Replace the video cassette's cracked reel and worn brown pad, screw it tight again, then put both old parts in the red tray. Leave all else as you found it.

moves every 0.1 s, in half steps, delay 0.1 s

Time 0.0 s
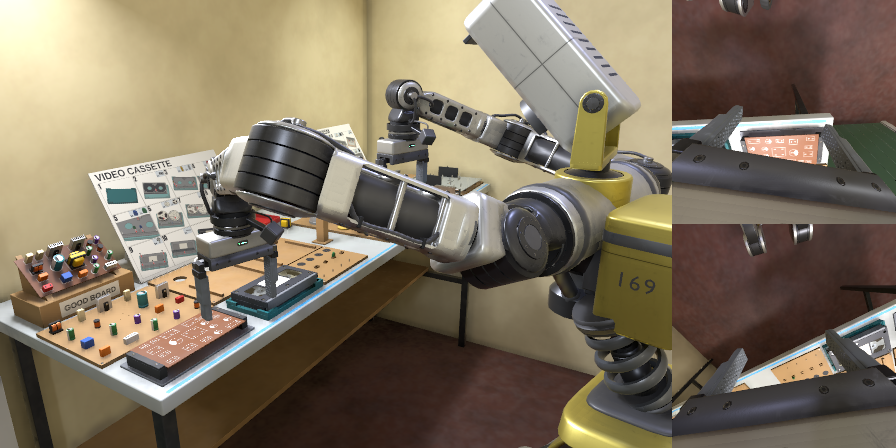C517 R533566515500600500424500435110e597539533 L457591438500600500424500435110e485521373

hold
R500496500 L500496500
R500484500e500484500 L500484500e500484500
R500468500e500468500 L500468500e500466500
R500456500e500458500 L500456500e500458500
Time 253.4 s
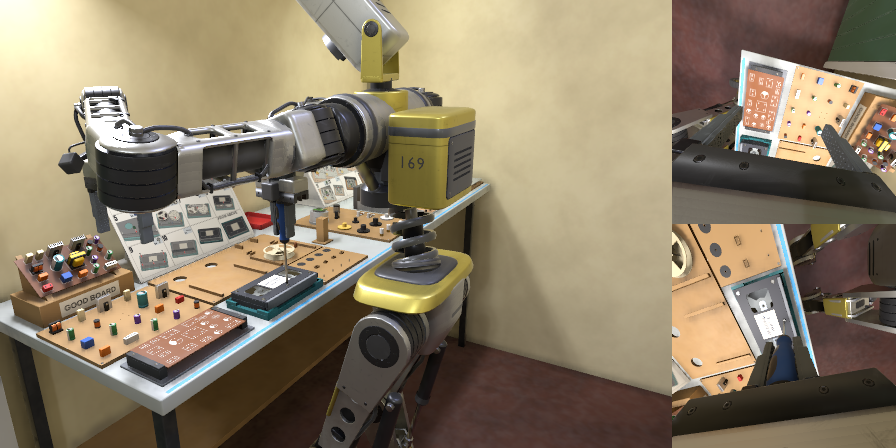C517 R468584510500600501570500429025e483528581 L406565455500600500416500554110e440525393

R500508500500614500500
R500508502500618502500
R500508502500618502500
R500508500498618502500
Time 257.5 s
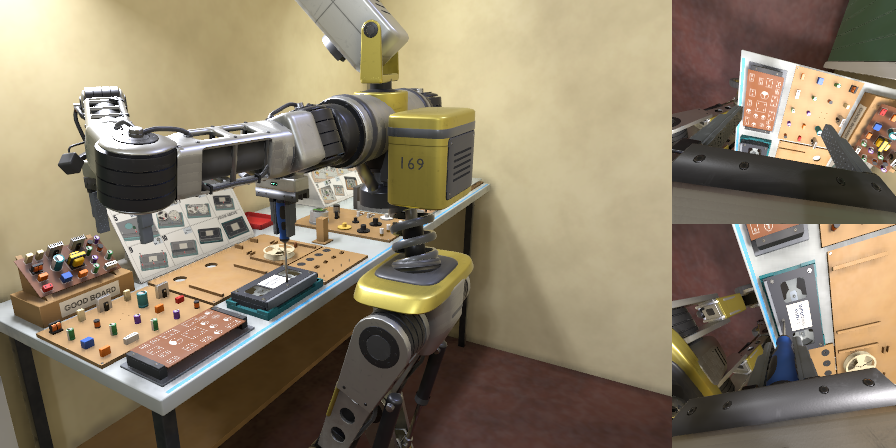C517 R469584510500600500407500537025e483532581 L406565455500600500416500554110e440525394

R500500500500384500500
R500500500500384500500
R500500500500384500500
R500500500500384500500
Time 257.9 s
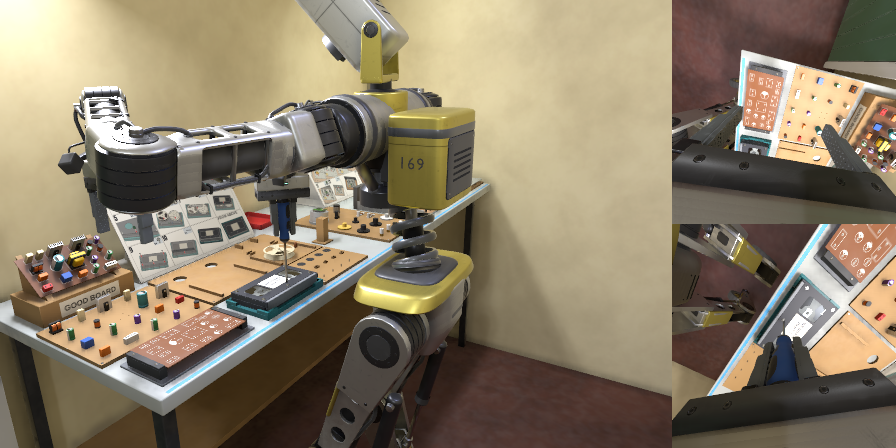C517 R469584510500600500408500461025e483530581 L406565455500600500416500554110e440525394

R500500500500384500500
R500500500500384498500
R500500500500384498500
R500500500500384500500
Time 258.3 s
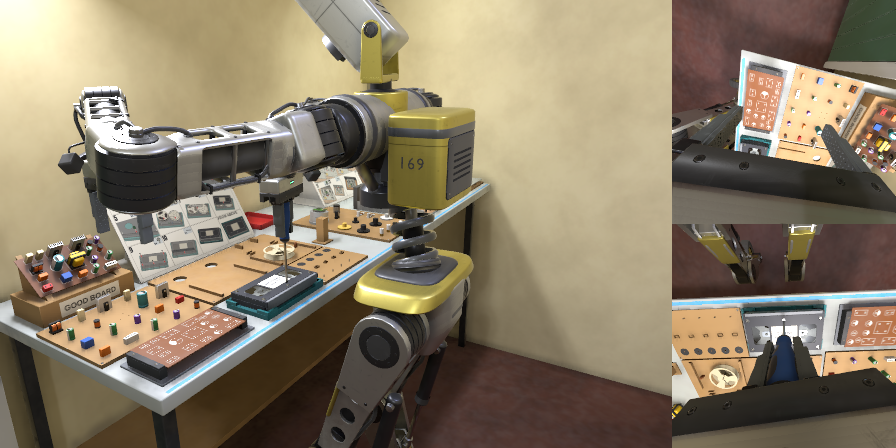C517 R469584510501600500483500401025e483528581 L406565455500600500416500554110e440525394

R500500500500384500500
R500500500500384500500
R500502500500392500500
R500506500500432500500
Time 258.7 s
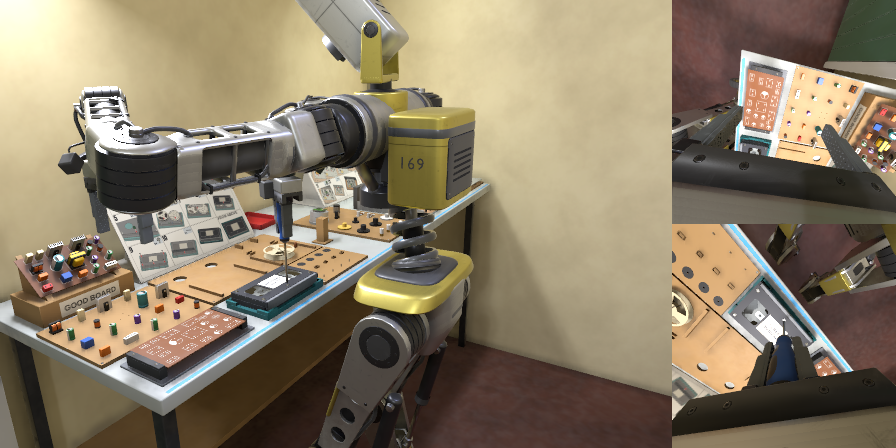C517 R469584510500600500566500424025e483527581 L406565455500600500416500554110e440525394

R500512500500484500500
R500510500500546500500
R500510500500594502500
R498510500500614502500e502518502
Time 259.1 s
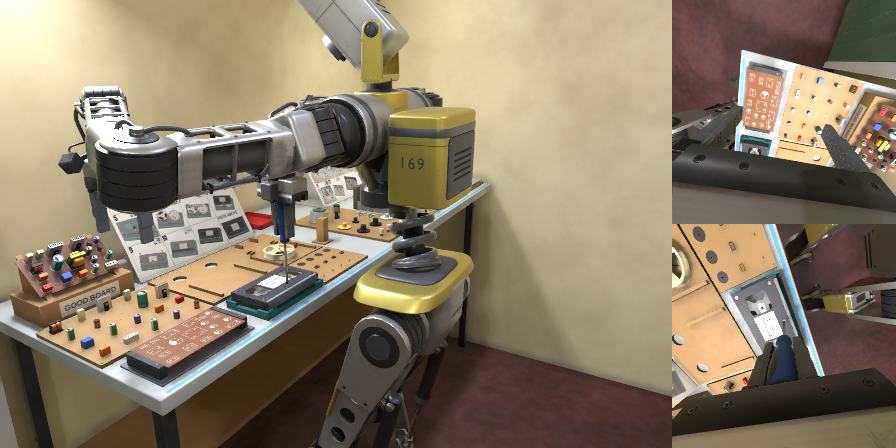C517 R469584510500600501561500421025e483527581 L406565455500600500416500555110e440525394

R498510500500620500500e502520502
R498510500500620500500e502516502
R500510500500620502500e503520504
R500510500500620502500e503518504
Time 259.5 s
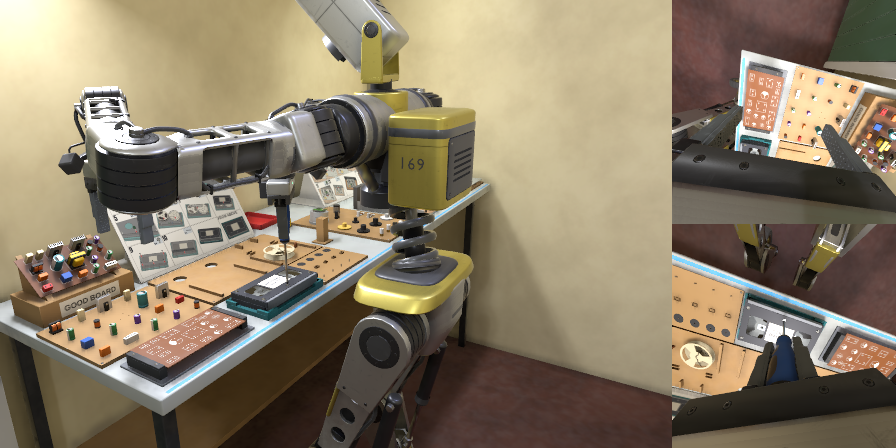C517 R469584510501600501477501403025e483530580 L406565455500600500416500554110e440525394

R498510500500620502500
R498510500500620502500
R498510502500618502500
R500510502500618502500
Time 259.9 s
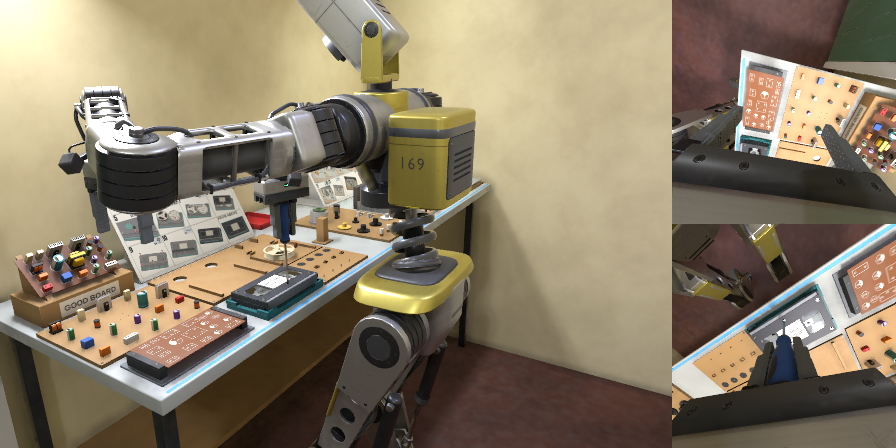C517 R469584510501600500410501457025e483532580 L406565455500600500416500554110e440525393

R500510502500620502500
R500510500500620502500
R498510500500620502500
R498510500500620500500
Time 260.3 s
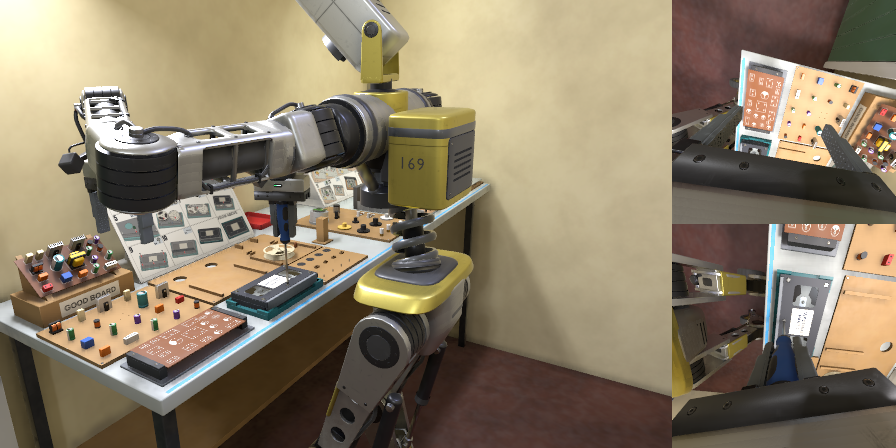C517 R469584510500600500410500544025e483535580 L406565455500600500416500554110e440525394

R500510500500620500500
R500510500500620502500e504524498
R500510502500620500500e506530499
R500508502500620500500e504512502
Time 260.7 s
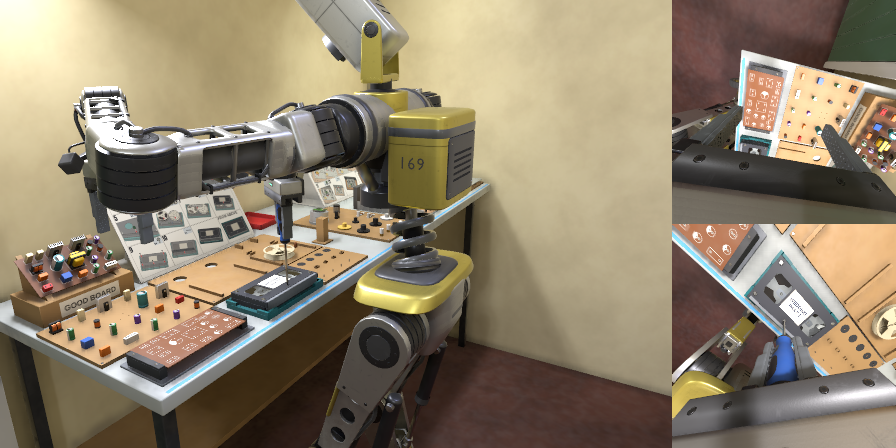C517 R469585510500600500478500598025e484539580 L406565455500600500416500554110e440525393

R500508502500620500500e500492502
R500508502500620500500e500496500
R500508502500620500500
R500508502500618500500
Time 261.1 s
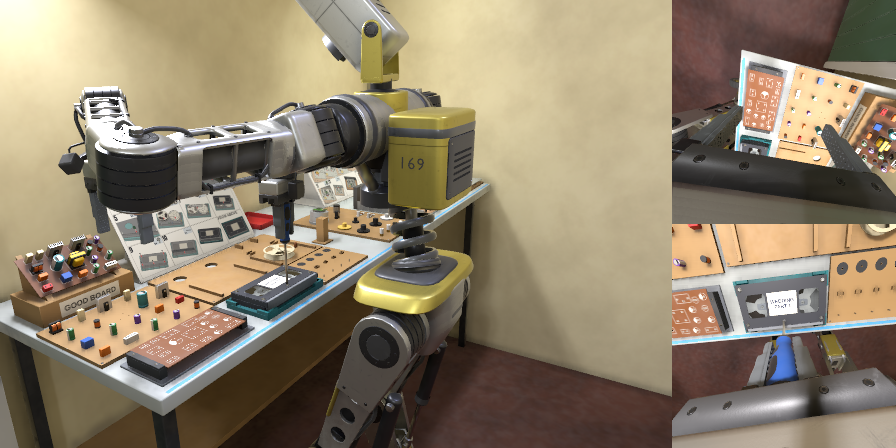C517 R469585510500600500563501578025e484539580 L406565455500600500416500554110e440525393

R498508500500610498500
R498508500500570498500
R500508500500526500500
hold
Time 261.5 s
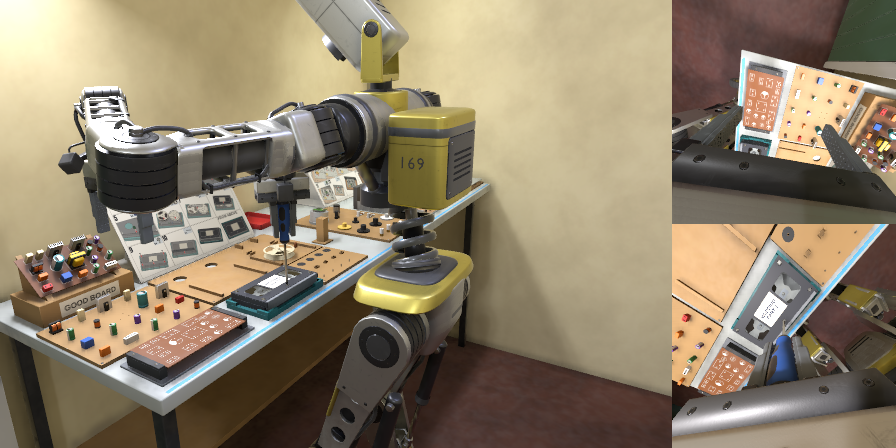C517 R469585510500600500597500526025e484541580 L406565455500600500416500554110e440525393

R500508502500502500500
hold
R500502500
R500496500500494500500
R500496500500452500500
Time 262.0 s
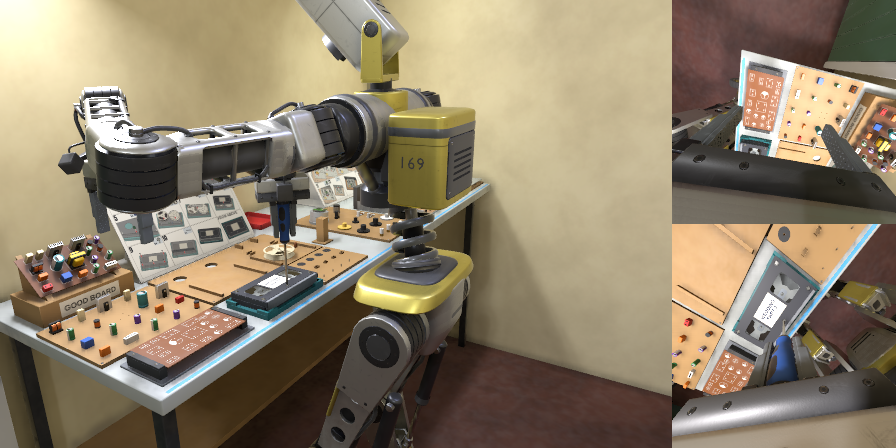C517 R469585510500600500597500525025e484541580 L406565455500600500416500554110e440525393

R500496500500408500500
R502498500500388500500
R502500500500384500500
R500500500500384500500
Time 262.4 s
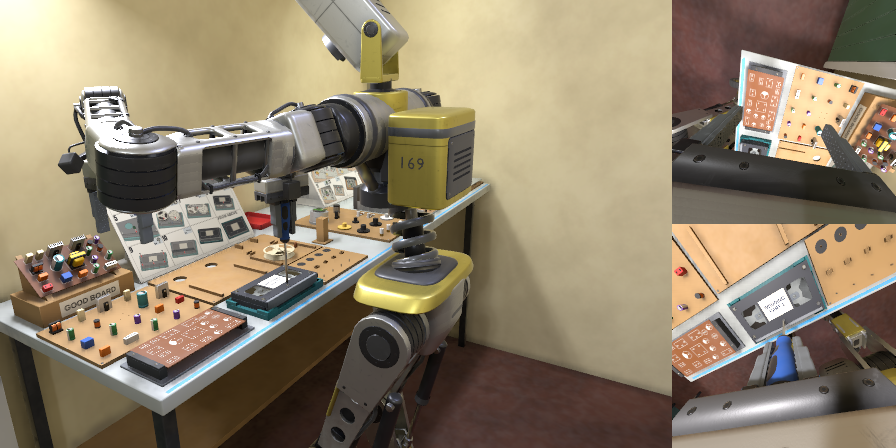C517 R469584510500600500558500582025e484537580 L406565455500600500416500554110e440525393

R500500502500384500500
R500500500500382500500
R500500500500382500500
R498500500500384500500
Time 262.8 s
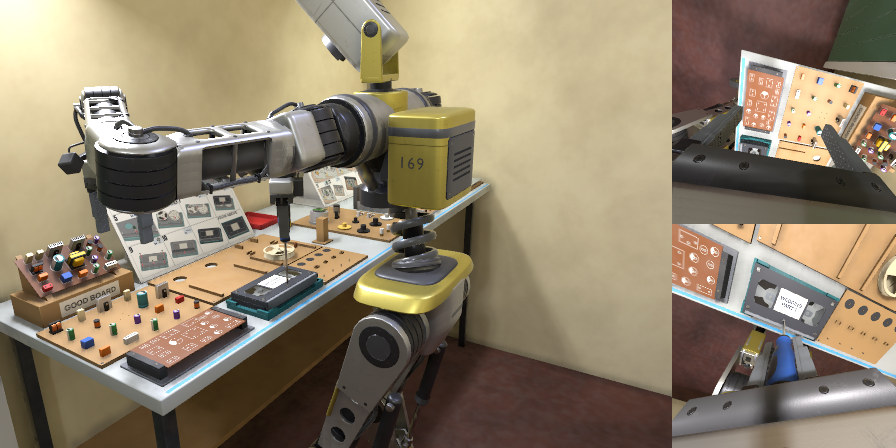C517 R469584510500600500472500596025e483534581 L406565455500600500416500554110e440525393

R498500500500384500500
R500500500498384500500
R500498500500384500500
R500500502500382500500
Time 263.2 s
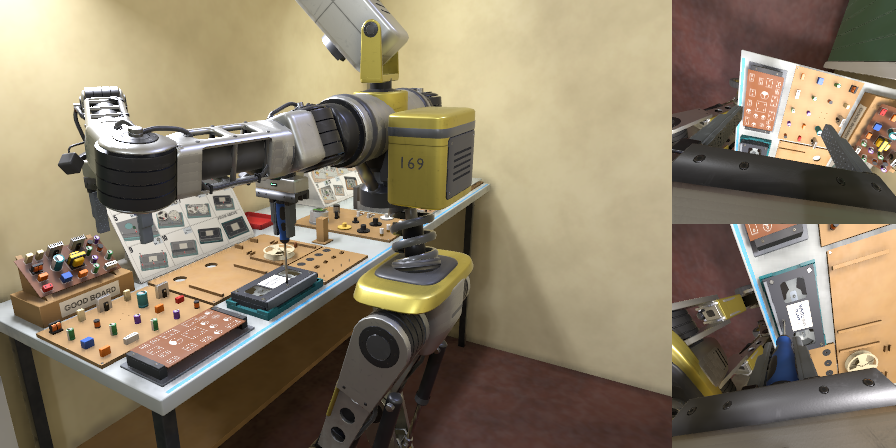C517 R469584510500600500408500539025e483531581 L406565455500600500416500555110e440525393

R500500500500382500500
R500500500500384500500
R500500500500384500500
R500500500500384500500
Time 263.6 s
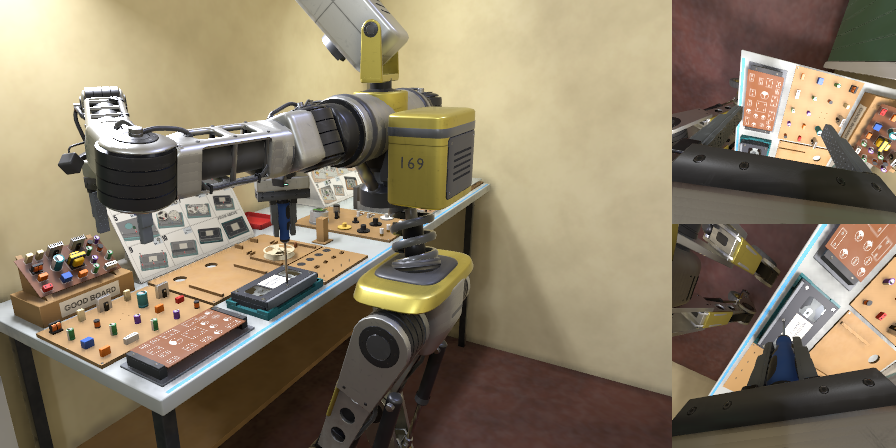C517 R469584510500600500412500452025e483529581 L406565455500600500416500554110e440525393

R498500500500384500500
R498500500500382500500
R500500500500382498500
R500500500500384500500
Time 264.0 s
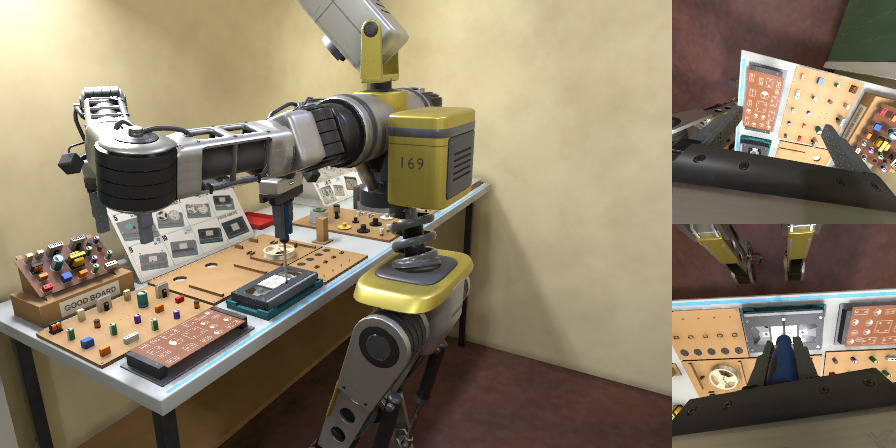C517 R468584510500600500483500401025e483528581 L406565455500600500416500554110e440525393

R500498498500384500500
R500498500500384500500
R500500500500392500500
R500508500500432500500
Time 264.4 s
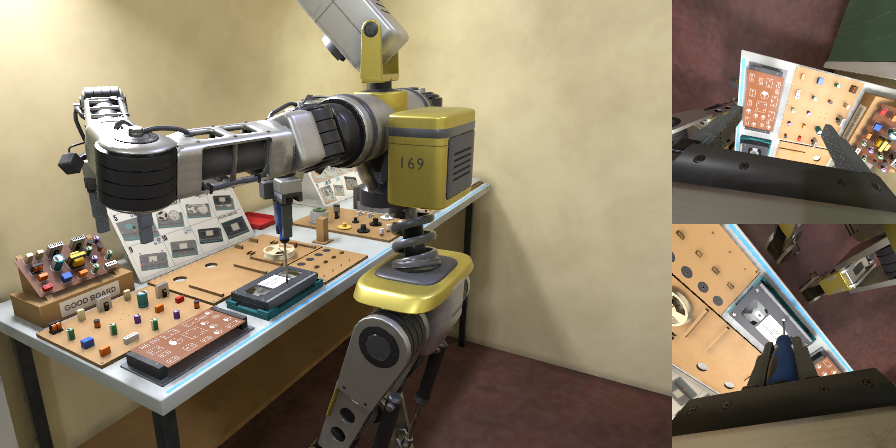C517 R468584510500600500557500418025e483527581 L406565455500600500416500554110e440525393

R500512500500484500500
R502510500500546500500
R502510500500594500500e502516502
R500510500500616500500e502520502
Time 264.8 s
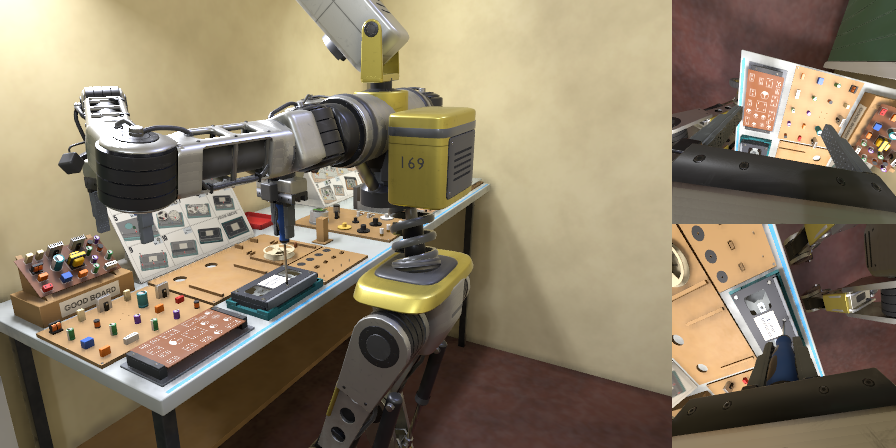C517 R469585510500600500561500421025e483527581 L406565455500600500416500554110e440525393

R500510500500620500500e502518502
R500512500500620500500
R500512500500618500500
R500512500500618500500
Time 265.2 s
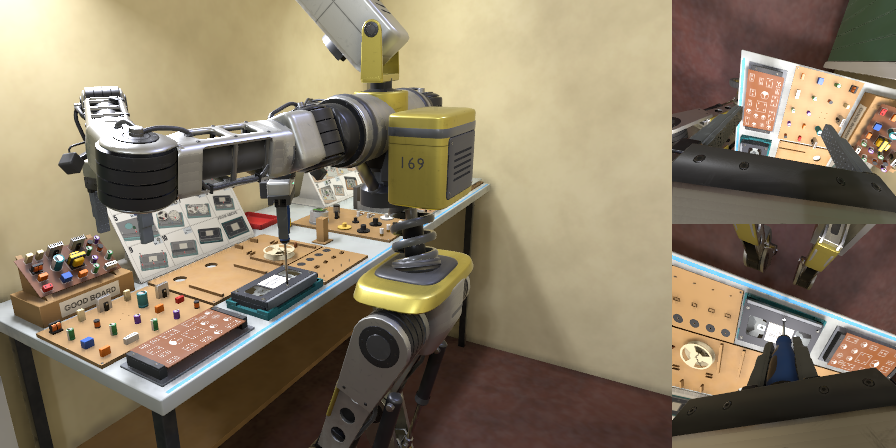C517 R469585510500600501488501401025e483529581 L406565455500600500416500554110e440525393

R500512500498620502500
R500512500498620502500
R498512500500620502500
R498512500500620500500
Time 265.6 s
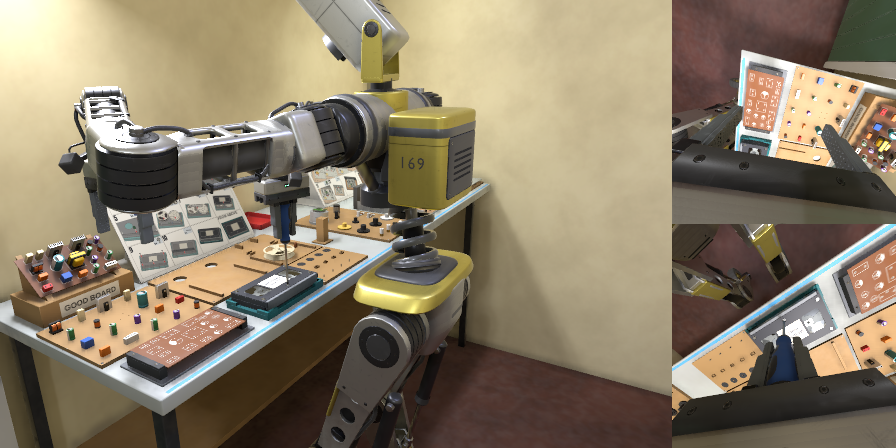C517 R469585510500600500410501457025e483532580 L406565455500600500416500554110e440525393

R500512502500620502500
R500512502500620502500
R500512502500620502500
R498512500500620502500e504526500
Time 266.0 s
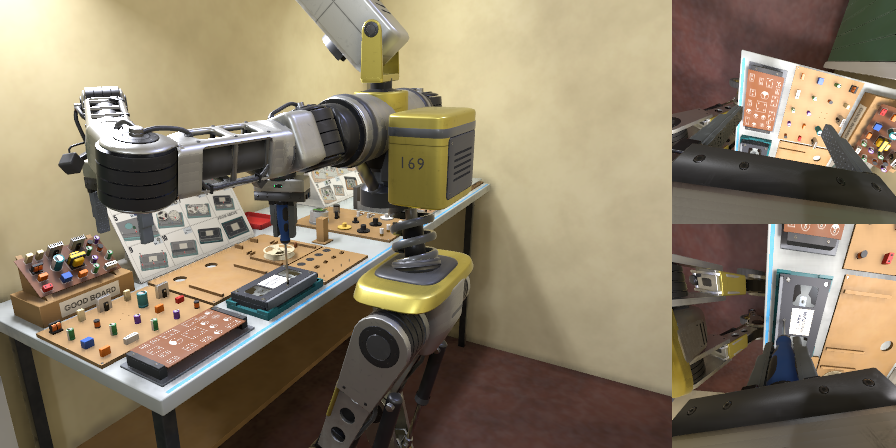C517 R469585510501600500410501544025e483534581 L406565455500600500416500554110e440525393

R498512500500618502500e504528498
R498512500500618500500
R500512502500620500500
R500512502500620502500
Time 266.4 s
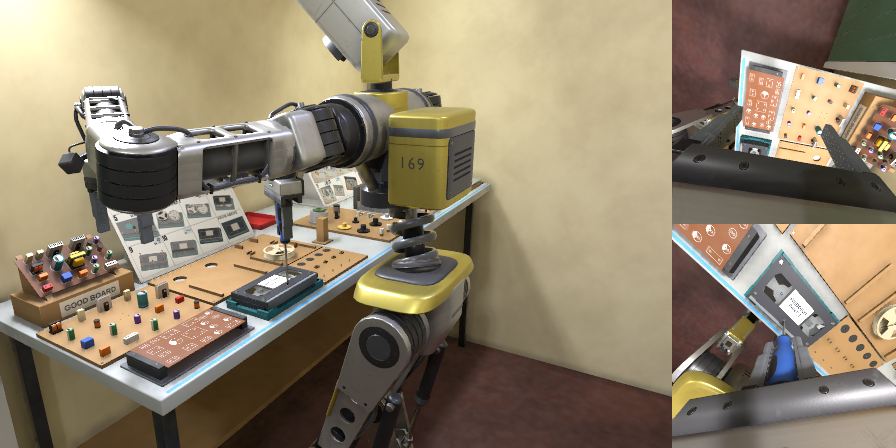C517 R469585510501600500478500598025e484538580 L406565455500600500416500554110e440525394

R500512500502620500500e502508502
R498512500502620500500e498494500
R500512502500620500500e502500502
R500512502500620500500e504514500
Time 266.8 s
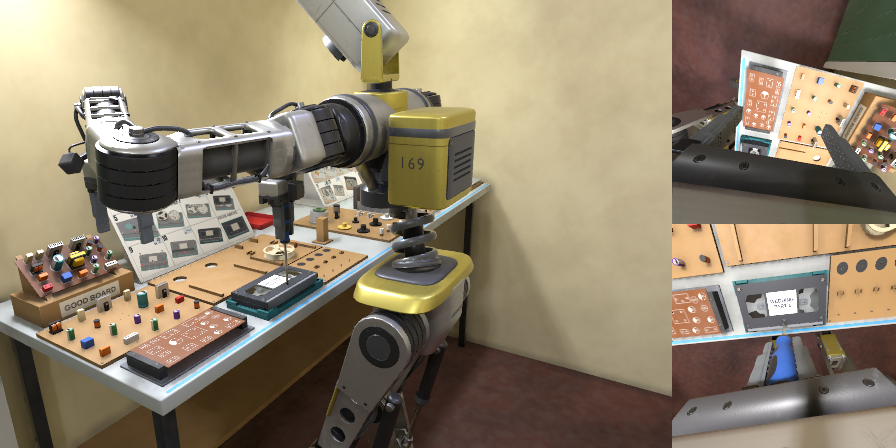C517 R469585510500600500563500578025e484538580 L406565455500600500416500554110e440525393

R500512502500612500500e504524497
R500512500502570500500e502516498
hold
R500512502500506498500
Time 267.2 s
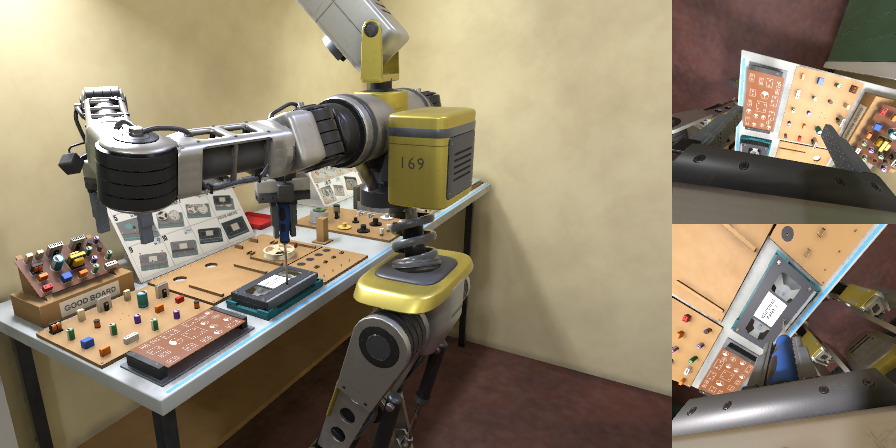C517 R469585510499600500597500525025e484540579 L406565455500600500416500554110e440525393

hold
R500510502
R500502502
R500496502500494500500
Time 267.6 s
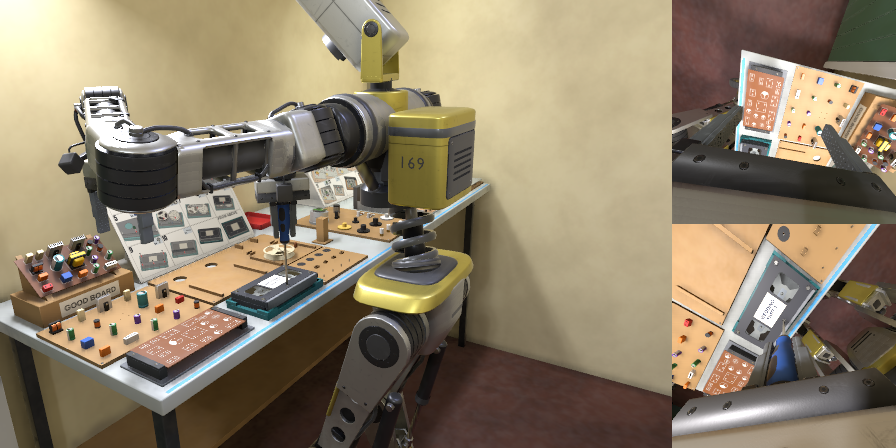C517 R469585510500600500597500525025e484540580 L406565455500600500416500554110e440525393

R500494502500452500500
R500496500500406500500
R502498498500388500500
R500500498500384500500
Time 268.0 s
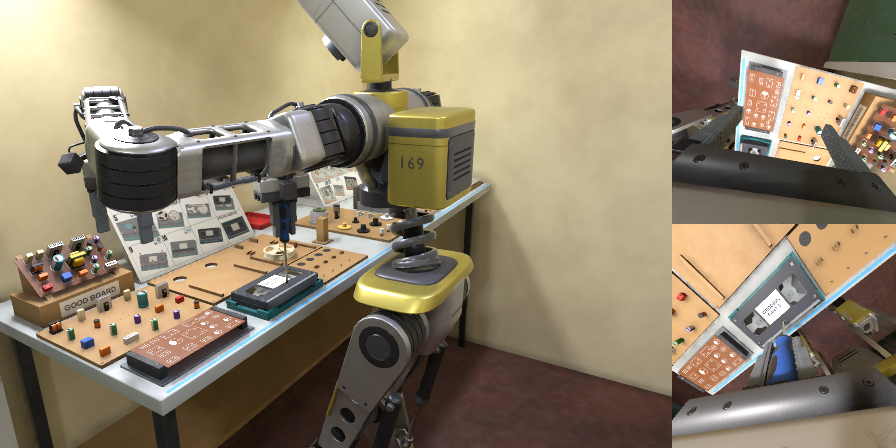C517 R469584510500600500575500567025e484538580 L406565455500600500416500554110e440525393

R500500500500384500500
R500498502500384500500
R500498502500382500500
R500502500500382500500
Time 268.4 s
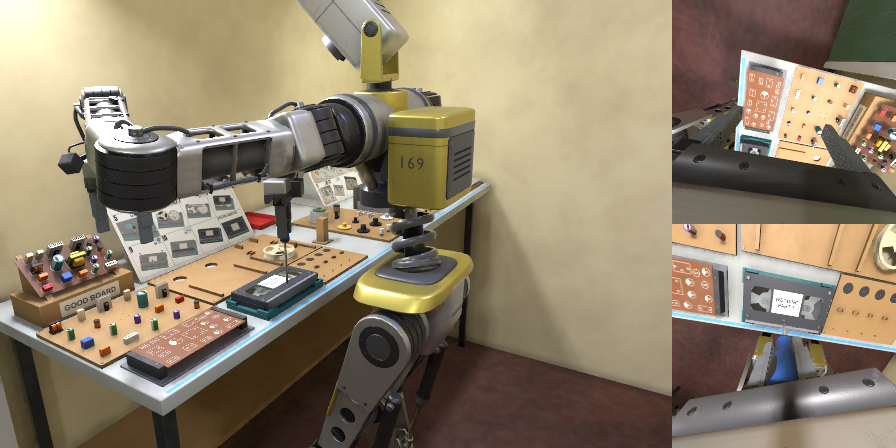C517 R469584510500600500506500600025e483535580 L406565455500600500416500554110e440525393

R500502500498384500500
R500500500498384500500
R500500502500384500500
R500500500500384500500
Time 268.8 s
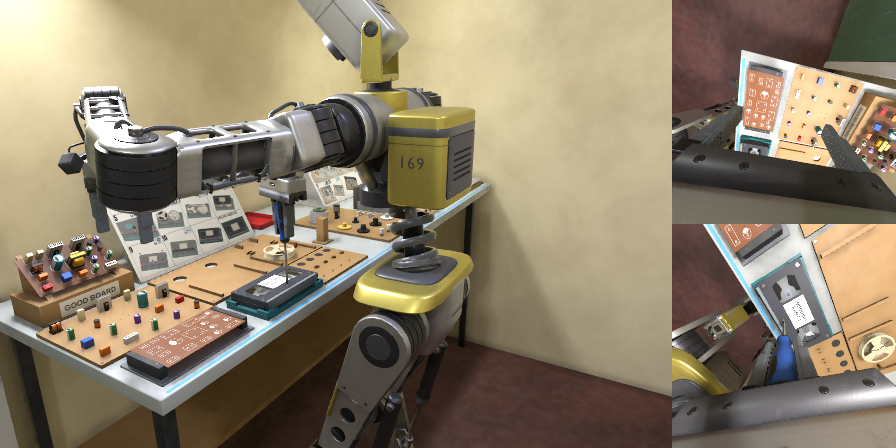C517 R469584510500600500419500558025e483532581 L406565455500600500416500555110e440525393

R500500500500384500500
R500500500500384500500
R500498500500384500500
R500498500500382500500
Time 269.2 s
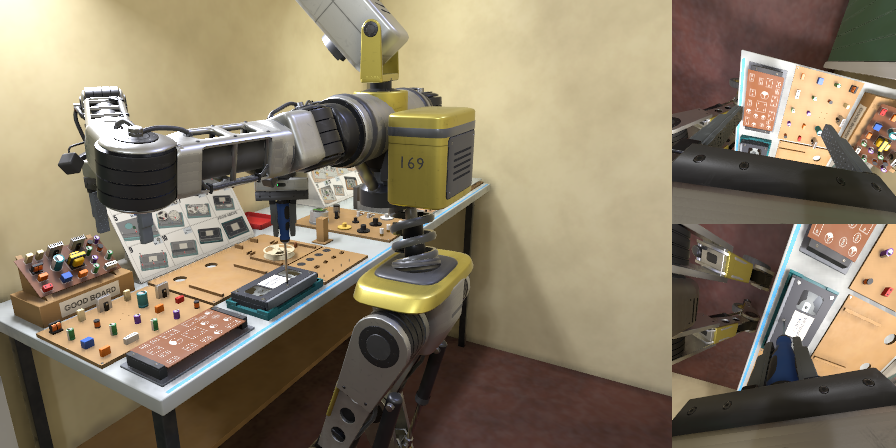C517 R469584510500600500404500473025e483530581 L406565455500600500416500555110e440525393

R498500500500382500500
R498500500500384500500
R500500500500384500500
R500500500500384500500
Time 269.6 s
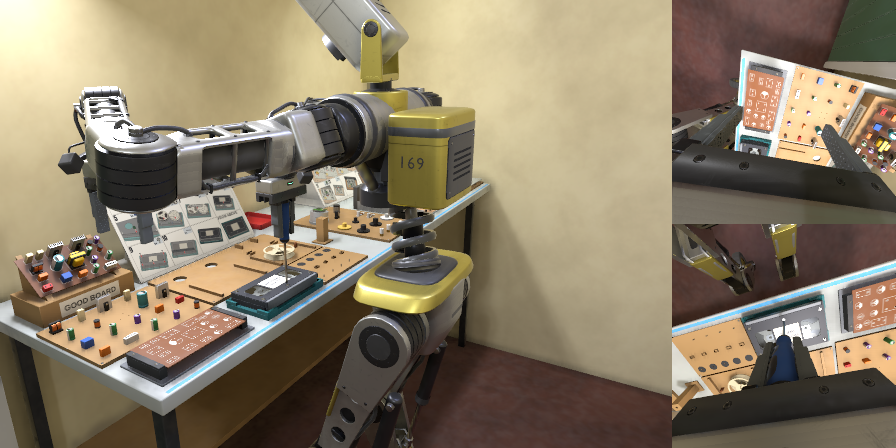C517 R468584510500600500461500408025e483528581 L406565455500600500416500554110e440525393

R500500500500384500500
R500500498500384500500
R500500498500384500500
R500502500502390500500
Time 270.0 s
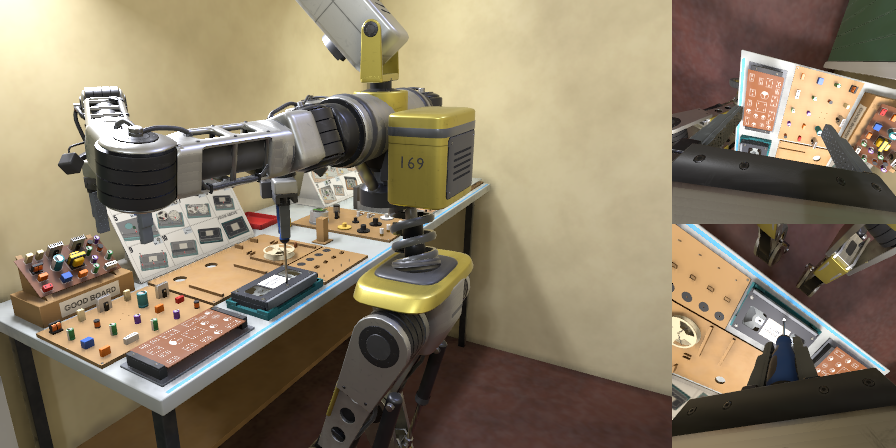C517 R469584510500600500547500412025e483527581 L406565455500600500416500554110e440525393

R500508500502432500500
R500514500500486500500e500516498
R500512500500546500500
R500512502498594500500
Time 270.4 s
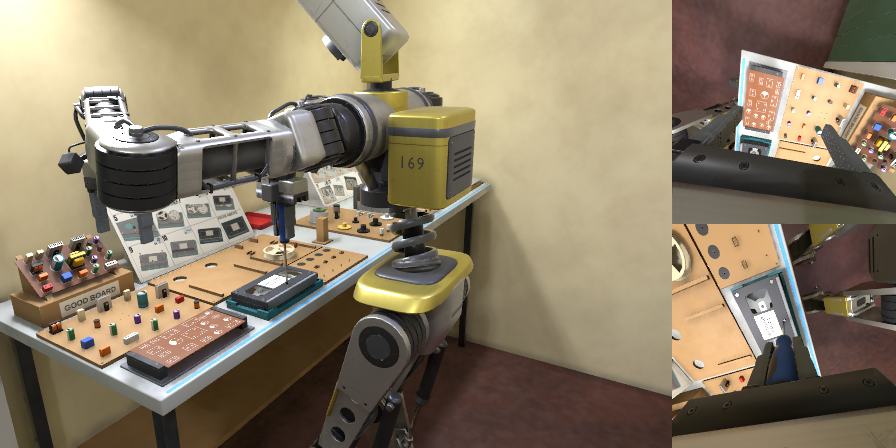C517 R469585510500600501574501433025e482528580 L406565455500600500416500554110e440525393

R500512502498614500500
R500512500500620500500
R500510500500620500500
R500510500500620502500
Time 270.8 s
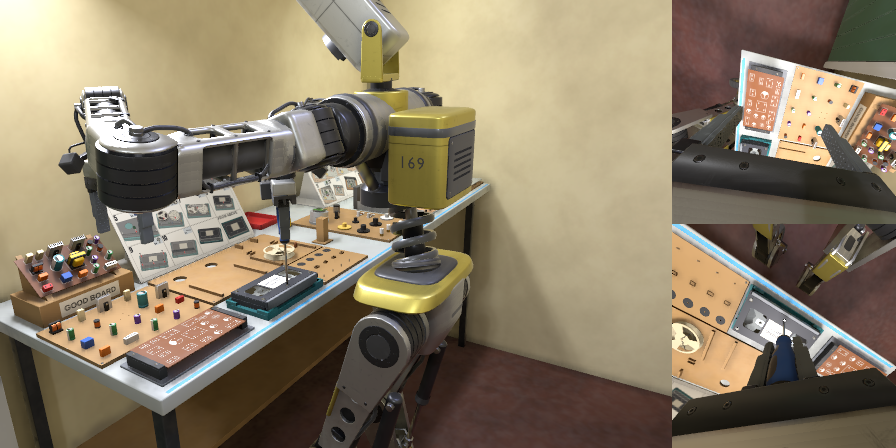C517 R469585510501600501498501400025e483529581 L406565455500600500416500554110e440525393

R500512500500620502500
R500512500500618502500
R500512502498618502500
R500512502498620502500
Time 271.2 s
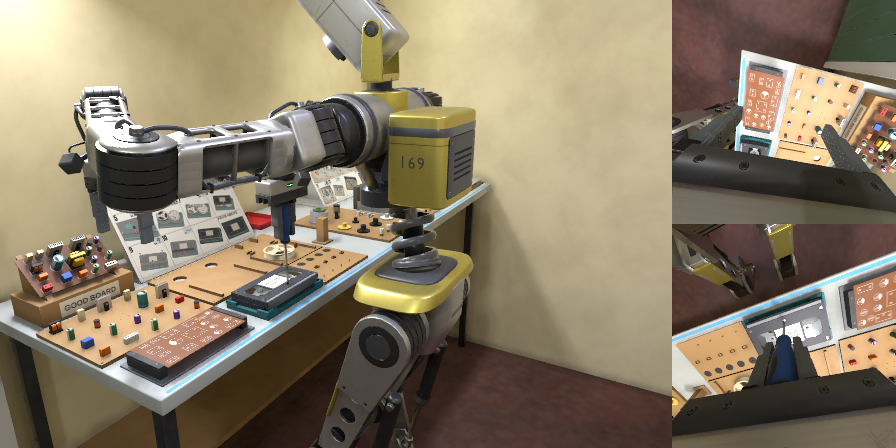C517 R469585510500600501421501439025e483531581 L406565455500600500416500554110e440525393

R500512500500620502500
R498510500500620500500
R498510500500620500500
R500510502500620502500
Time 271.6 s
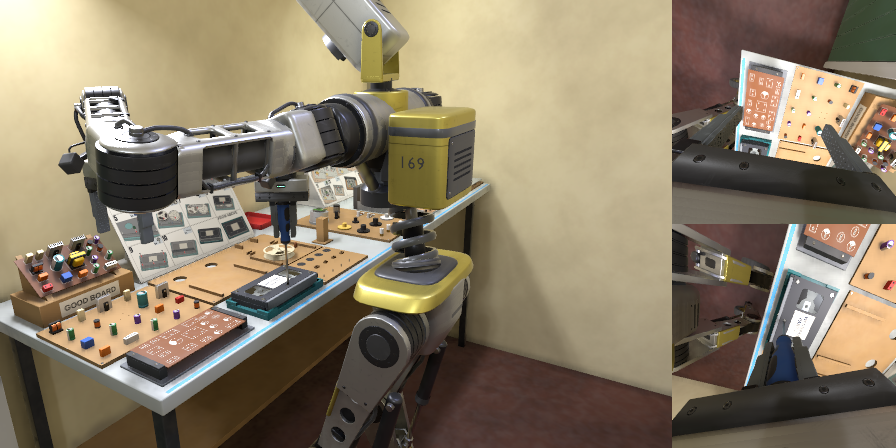C517 R469585510501600500401501513025e483533581 L406565455500600500416500554110e440525393

R500510502502620502500
R500510502502620500500e504526500
R500510502502620500500
R500510502502620500500
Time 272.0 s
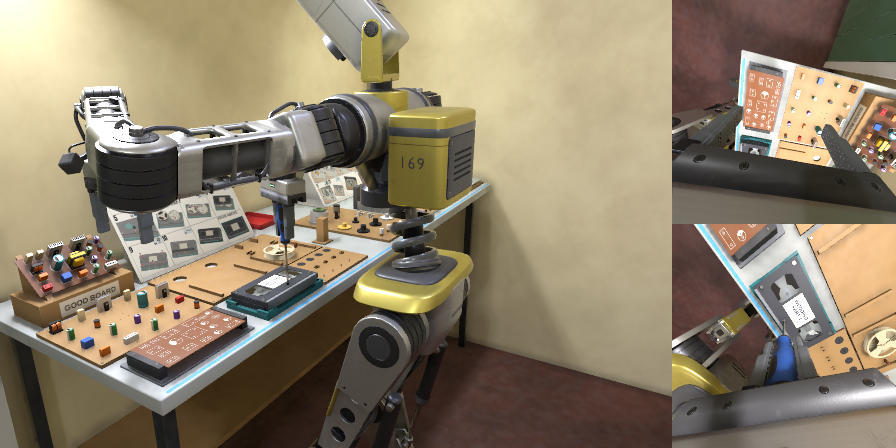C517 R469585510500600500458500591025e484538580 L406565455500600500416500554110e440525393

R500512502502620500500
R500512500502618500500e500506500
R500512502502618500500e500494504
R500512502500620500500e502504500
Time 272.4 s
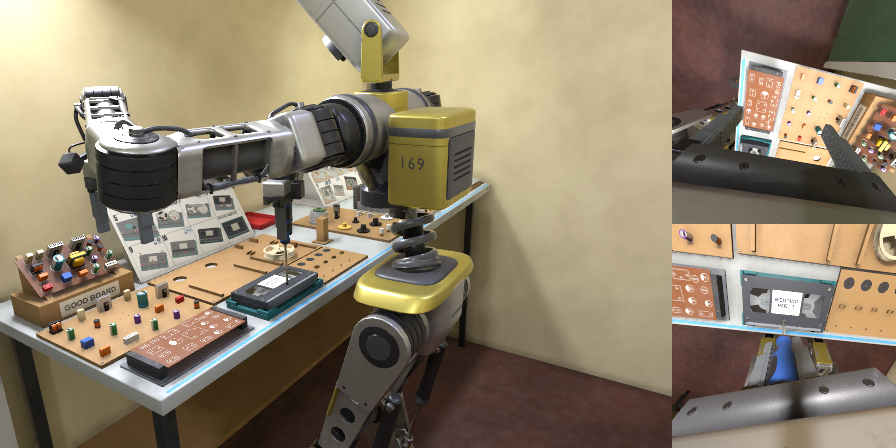C517 R469585510500600500534500594025e484539580 L406565455500600500416500555110e440525394

R500512502500620500500
R500512502500612498500
R500512502500570498500
hold
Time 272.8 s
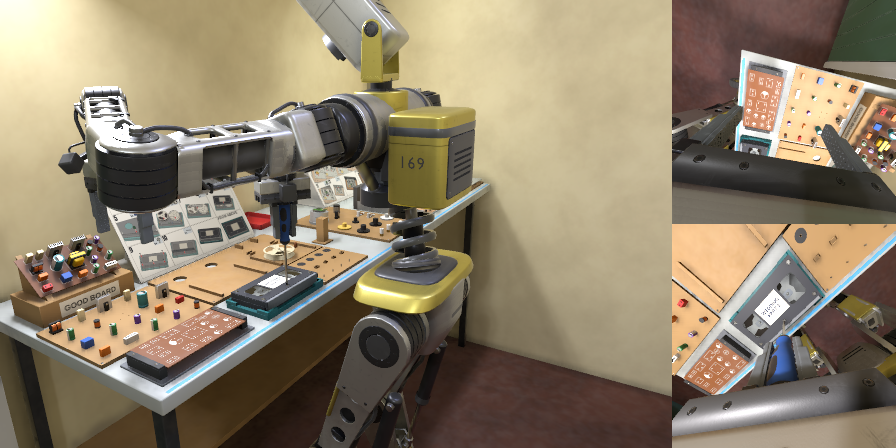C517 R469585510500600500596500528025e484541580 L406565455500600500416500555110e440525393

R500512500500506500500
hold
hold
R500502500
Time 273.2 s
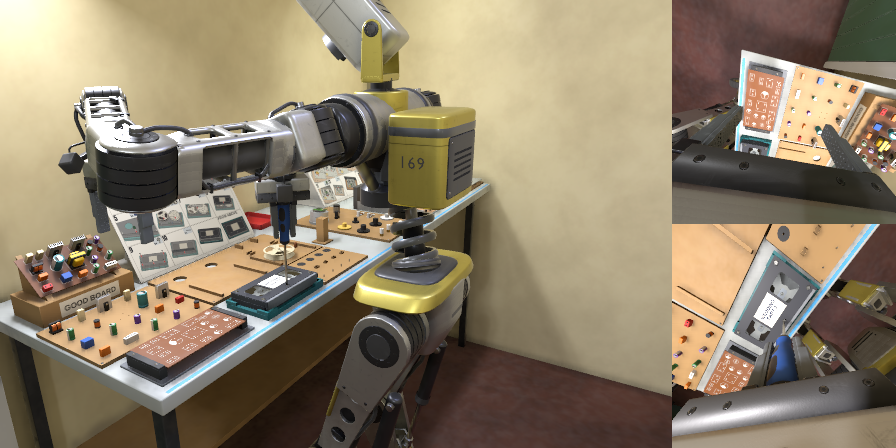C517 R469585510500600500597500524025e484541580 L406565455500600500416500554110e440525393

R500496500500494500500
R500494500500452500500
R500496500500406500500
R500498500500388500500
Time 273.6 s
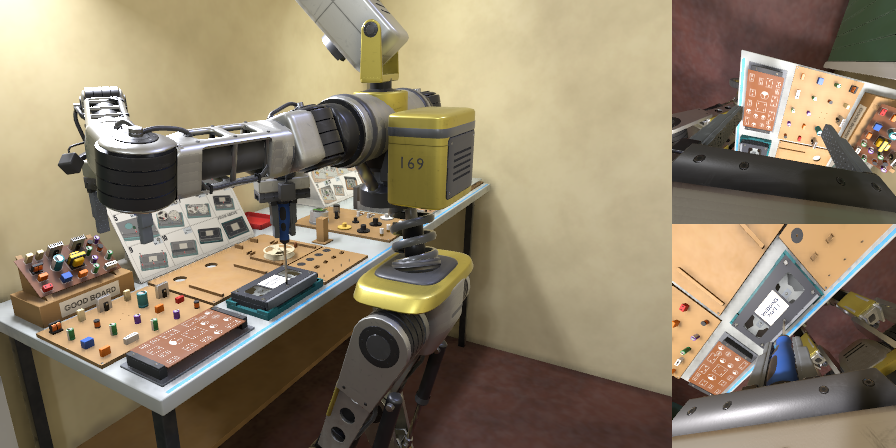C517 R469584510500600500582500557025e484539580 L406565455500600500416500554110e440525393

R502500502500384500500
R502500502500384500500
R502498500500384500500
R500498500500384500500
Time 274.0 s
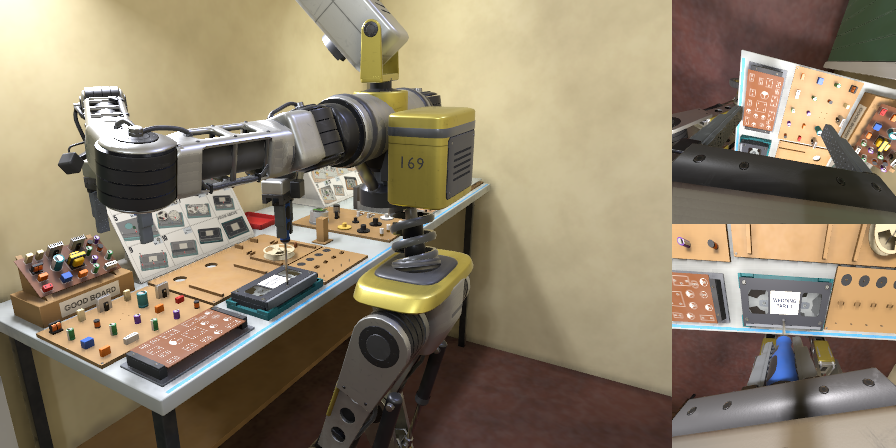C517 R469584510500600500518500598025e484536581 L406565455500600500416500554110e440525393

R500500500500384500500
R500502500500384500500
R500500500500382500500
R498500502500382500500
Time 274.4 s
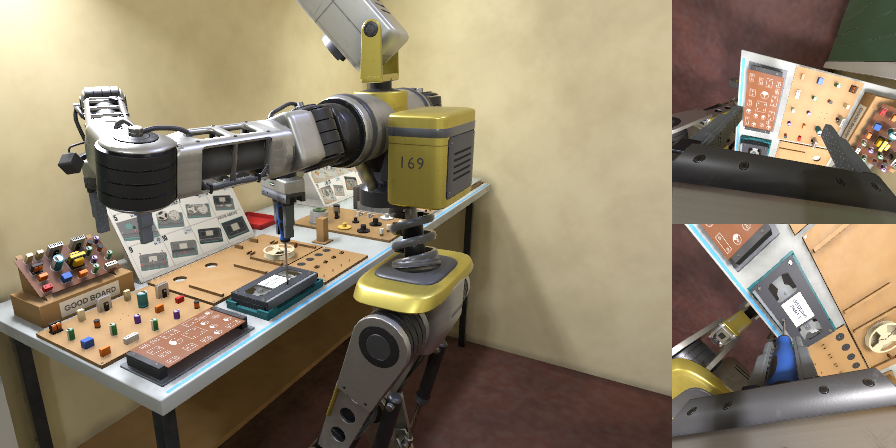C517 R469584510500600500426500568025e483532581 L406565455500600500416500555110e440525393

R498500502500384500500
R500500500500384500500
R500500500500384500500
R500500500500384500500
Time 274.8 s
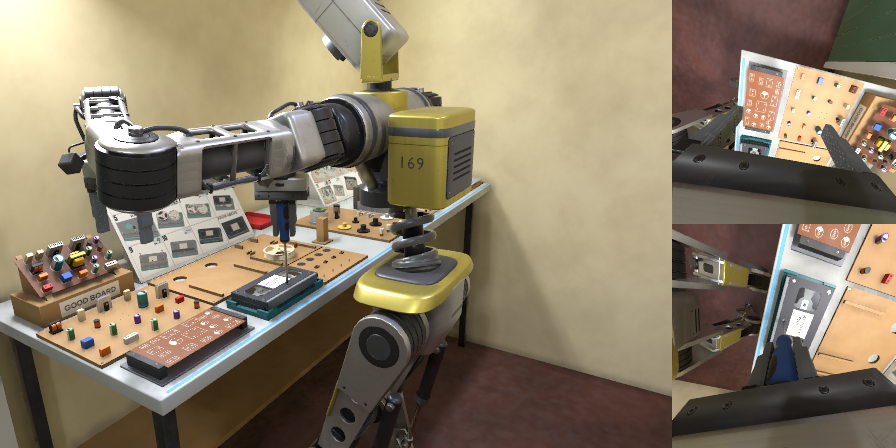C517 R469584510500600500400500496025e483531581 L406565455500600500416500555110e440525393

R500500500500384500500
R500500500500382500500
R500500500500382498500
R500500500500384498500
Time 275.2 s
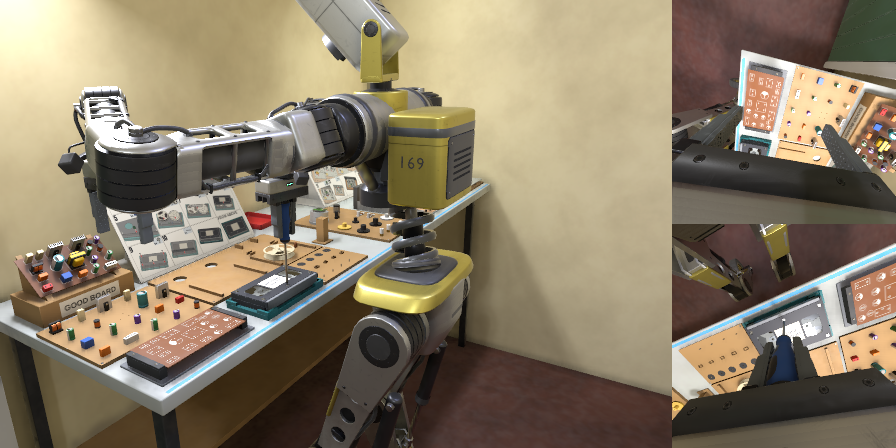C517 R469584510500600500450500413025e483528581 L406565455500600500416500554110e440525393

R500500498500384500500
R500500498500384500500
R500500500500384500500
R500498500500384500500
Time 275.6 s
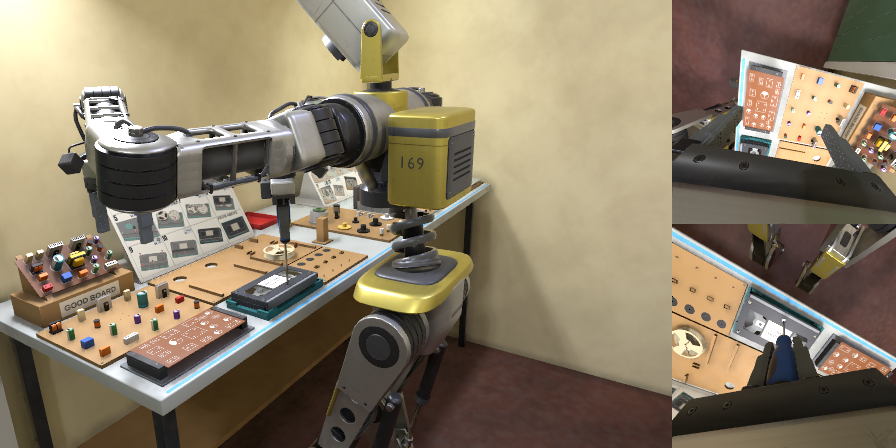C517 R469584510500600500536500407025e483527581 L406565455500600500416500554110e440525393

R500500500500390500500
R500510500500432500500
R500518500500486500500
R500516500500546500500e502520502
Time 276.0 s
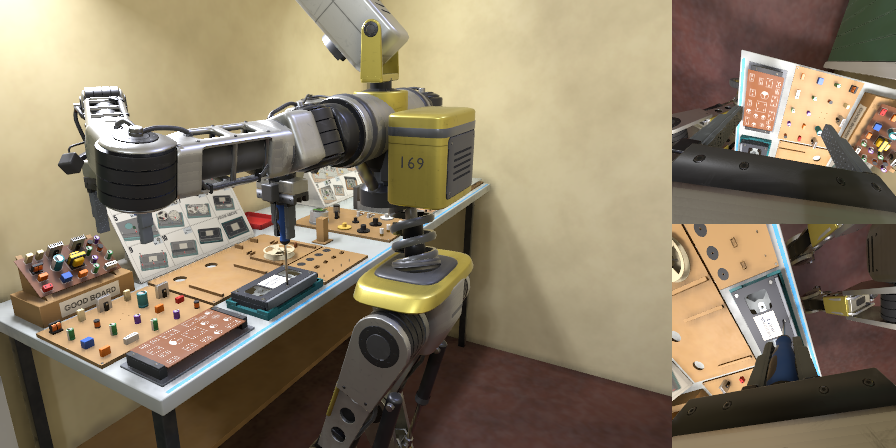C517 R469585510500600500577500436025e483526581 L406565455500600500416500554110e440525393

R500518500500594500500
R498518502500616500500
R498516502500620500500
R500516502500620502500
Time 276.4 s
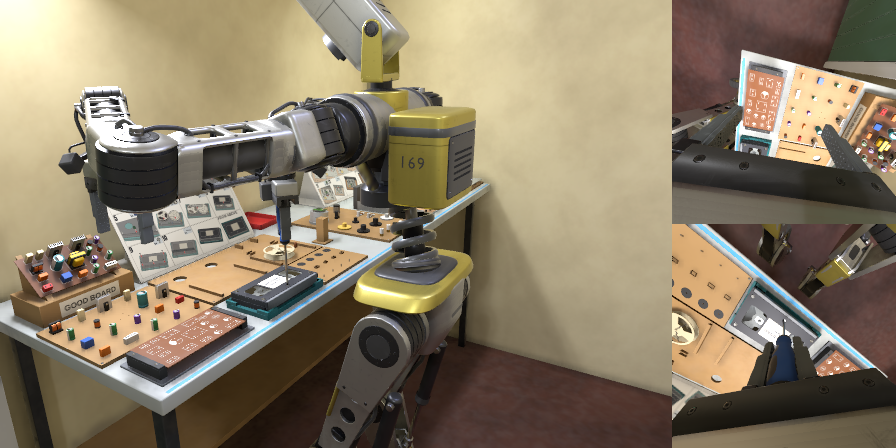C517 R469585510501600501509501400025e483529580 L406565455500600500416500554110e440525393

R500516502500618502500
R500516502500618502500
R498516502500620502500
R500516504500620502500
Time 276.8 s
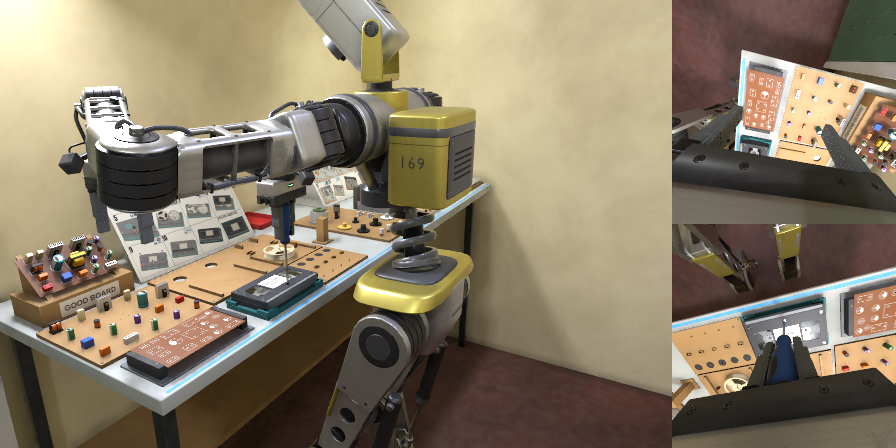C517 R469585510500600500436501423025e483531581 L406565455500600500416500554110e440525393

R500516504500620502500
R500516502500620500500
R500516502500612500500
R500516502502570500500
